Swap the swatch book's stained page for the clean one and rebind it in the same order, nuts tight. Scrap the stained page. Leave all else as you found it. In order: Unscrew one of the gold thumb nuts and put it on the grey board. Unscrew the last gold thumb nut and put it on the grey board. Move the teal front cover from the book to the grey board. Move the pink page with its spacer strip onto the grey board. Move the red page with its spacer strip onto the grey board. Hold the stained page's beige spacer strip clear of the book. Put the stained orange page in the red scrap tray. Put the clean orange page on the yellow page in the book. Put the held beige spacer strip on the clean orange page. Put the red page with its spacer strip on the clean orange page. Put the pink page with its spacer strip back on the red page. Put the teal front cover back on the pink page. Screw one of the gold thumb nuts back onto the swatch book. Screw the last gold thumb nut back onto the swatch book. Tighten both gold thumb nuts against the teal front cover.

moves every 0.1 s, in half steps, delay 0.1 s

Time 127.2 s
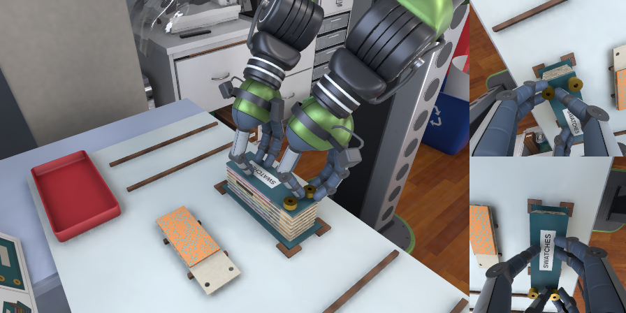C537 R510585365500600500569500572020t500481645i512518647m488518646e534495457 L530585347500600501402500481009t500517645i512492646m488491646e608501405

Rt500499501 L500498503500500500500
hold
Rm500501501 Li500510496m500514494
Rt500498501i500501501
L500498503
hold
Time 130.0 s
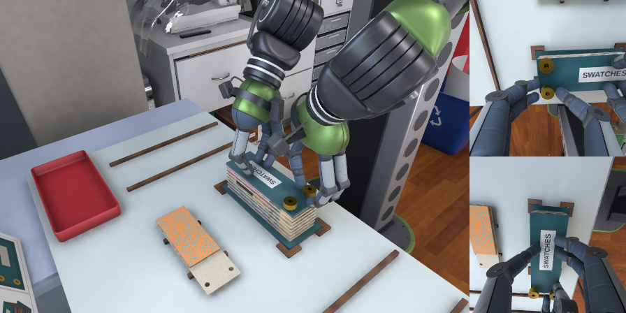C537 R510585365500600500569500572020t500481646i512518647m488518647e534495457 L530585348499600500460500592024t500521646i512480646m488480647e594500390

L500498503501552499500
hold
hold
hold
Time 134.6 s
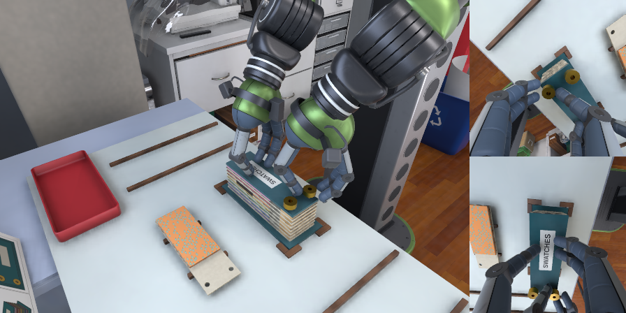C537 R510585365500600500569500572020t500480645i512518647m488518647e534495457 L530585347500600500402500519023t500521645i512480646m488480647e605501402

Rt500501500 L499498501501612501500
L499498501500612500500
L501498501501612499500
Ri500502501 L501500501501614499500
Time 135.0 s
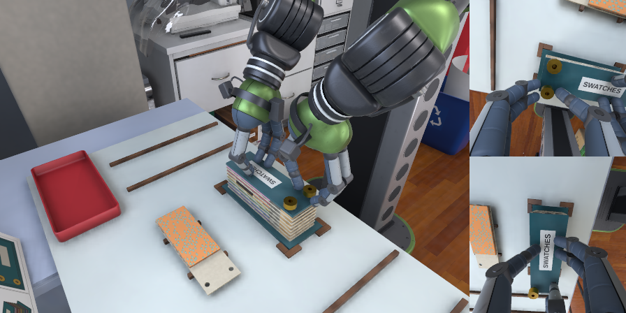C537 R510585365500600500569500572020t500481645i512518647m488518647e534495457 L530584347499600500437499578023t500521645i512480646m488480647e597501394

Rt500502500 L501500501501604499500
L500498503501570499500
L500498503500534497500
Ri500501500
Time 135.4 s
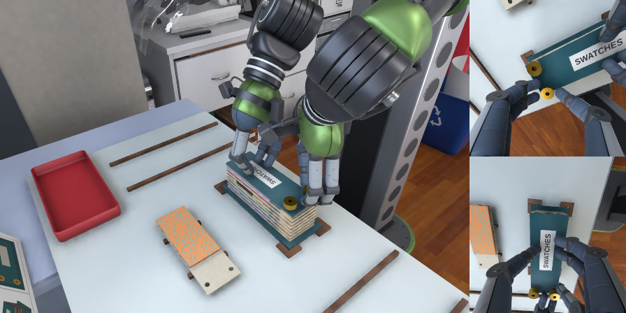C537 R510585365500600500569500572020t500481646i512518647m488518647e534495457 L530585348499600501494499600023t500521645i512480646m488480647e589499387

hold
L500500500500500500500
Rt500500499
hold
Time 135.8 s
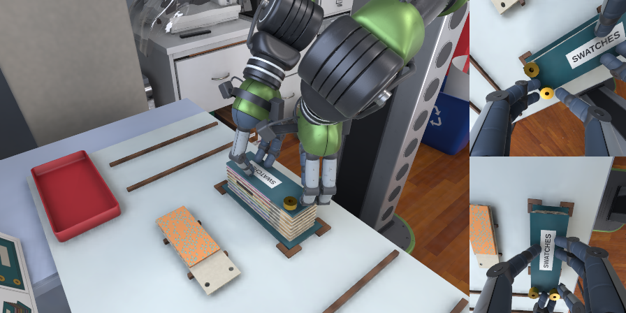C537 R510585365500600500569500572020t500482646i512519646m488518647e534495457 L530585348500600501498499600023t500521645i512480646m488480647e589499386

Lt500496500i500505500m500505500
Rt500500501
Lt500496500i500505500m500505500
Rt500504499i500497499m500496499 Lt500496500i500505500m500505500
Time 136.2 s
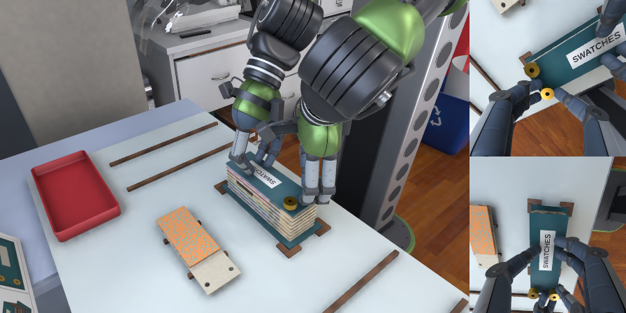C537 R510585365500600500569500572019t500482645i512518646m488518646e534495457 L530585348500600501498499600016t500518645i512484647m488484647e588499386

Rt500508497i500493498m500493498 Lt500501500i500505500m500505500
Rt500507497i500494498m500494498 Li500505500m500505500
Rt500503499i500497499m500498499 Li500502500m500500499
Rt500498501i500501501m500501501 Lt500494499i500502499m500502499
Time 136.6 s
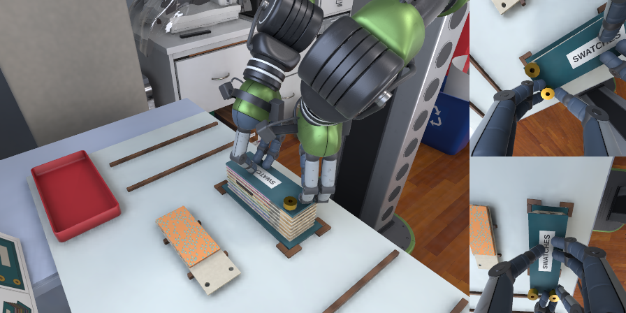C537 R510585365500600500569500572008t500488643i512513644m488513644e534495457 L530585347500600501498499600013t500518645i512488647m488488647e588499386

Rt500497502m500502502 L500498503500492500500t500490497i500504498m500505498
Rt500496502i500503502m500503502 L500498503500458500500i500505498m500506498
Rt500496502 L501498501500422500500t500494498m500505498
Rt500495501i500503501m500504501 L501498501500396500500i500505498m500506498
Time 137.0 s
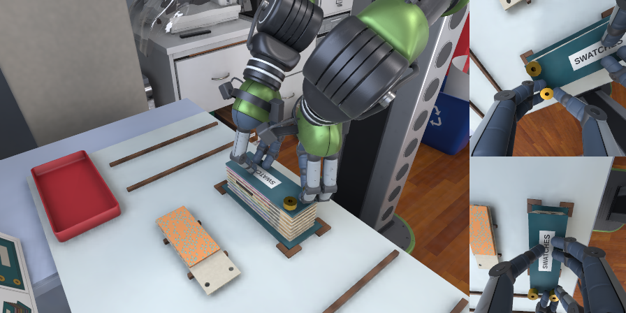C537 R510585365500600500569500572009t500487643i512513645m488513645e534495457 L530585348500600501484499599009t500515645i512489646m488488646e589499387

Ri500503501 L501498501500388500500m500505498
Rt500496501 L501498501499386501500t500493498i500505498m500506498
Ri500503501 L501496501499388501500t500493497
L501496501499388501500t500492497i500504498m500505498
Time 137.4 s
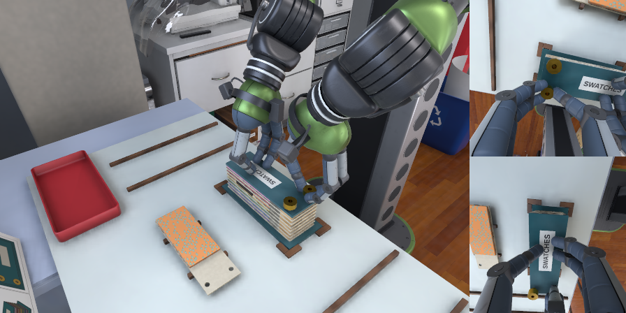C537 R510585365500600500569500572012t500485644i512514645m488514645e534495457 L530585347500600501425500567006t500514645i512491646m488491646e597501394

L501498501499388501500
Ri500503501 L501498501499386501500t500492497i500505498m500505498
L501496501499396501500
Rt500497501 L501496501499430501500
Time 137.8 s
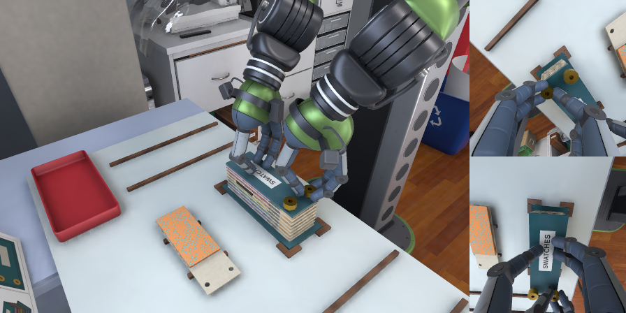C537 R510585365500600500569500572012t500485644i512514645m488514645e534495457 L530585347500600501400500503006t500514645i512492645m488491646e605501402

L501496501499466501500
L501498501497490500500
hold
hold
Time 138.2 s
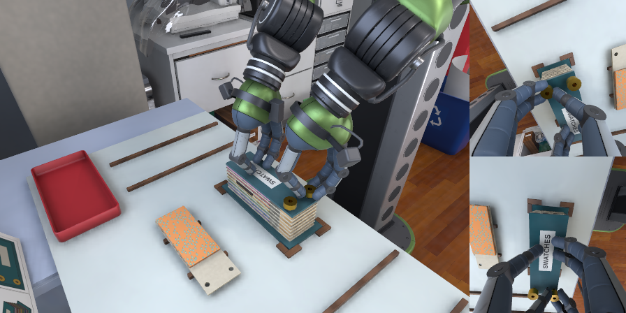C537 R510585365500600500569500572013t500485644i512514645m488514645e534495457 L530585347499600501402499481006t500514645i512491645m488491646e608501405

Lt500494498i500503499m500504499
Lt500498500i500501500m500501500
Lt500501500i500499500m500499500
Lt500502500i500498500m500498500
Lt500503500i500496500m500496500
Lt500504500i500494500m500494500
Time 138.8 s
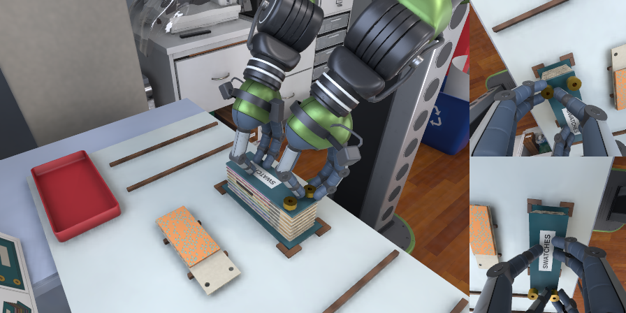C537 R510585365500600500569500572013t500484644i512514645m488514645e534495457 L530584347499600500402499481010t500516645i512490646m488489646e609501405

Lt500506500i500492500m500492500
Lt500503500
Li500495500
Li500497501
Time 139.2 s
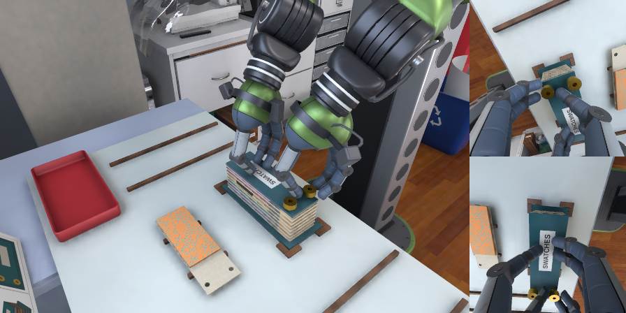C537 R510585365500600500569500572013t500484644i512514645m488515645e534495457 L530584347500600500402500481022t500521645i512482646m488482646e609501405

L500498503500508500500
L501498501500542500500
L501500501500578500500
L500500500500604500500
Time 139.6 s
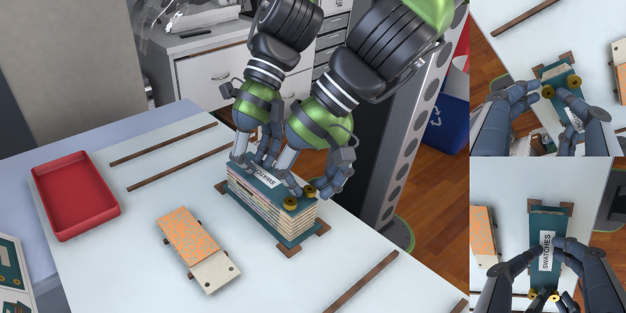C537 R510585365500600500569500572013t500484644i512514645m488514645e534495457 L530584347500600500400500495024t500521645i512480647m488481646e608501405

L497498500501612501500m500499501
L499498501501614501500
L499498501501612501500
Rt500498501 L500498503501612499500
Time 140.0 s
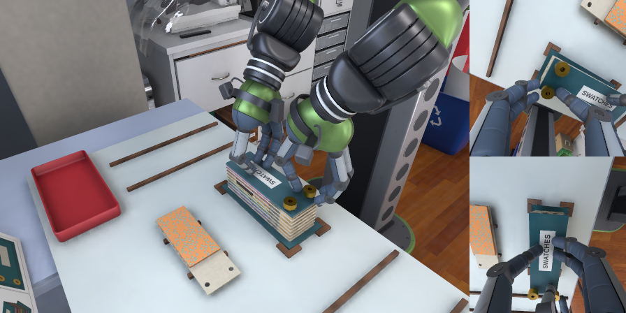C537 R510585365500600500569500572013t500484644i512514645m488515645e534495457 L530585347499600500419500559024t500521645i512480647m488480647e601501398

L501498501501614499500
L501500501501614499500
L501500501501604499500
L500498503501570499500
